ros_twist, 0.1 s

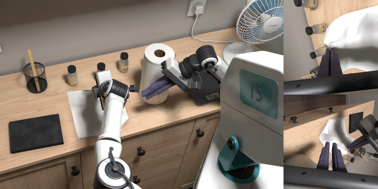R 408 -295 985, 61 32 -72, 68 25 69, 8. L 594 -261 948, 51 -47 -72, -51 51 -69, 2. Camera 176 516 1962, 19 -62 -76, -92 -39 9

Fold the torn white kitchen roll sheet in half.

right_twist: {linear: {x: 0.139, y: 0.024, z: -0.167}, angular: {x: 0.06, y: -0.15, z: -0.39}}
right_gripper: {position: 0.006}
left_twist: {linear: {x: 0.000, y: 0.000, z: 0.000}, angular: {x: 0.00, y: 0.00, z: 0.00}}
left_gripper: {position: 0.000}
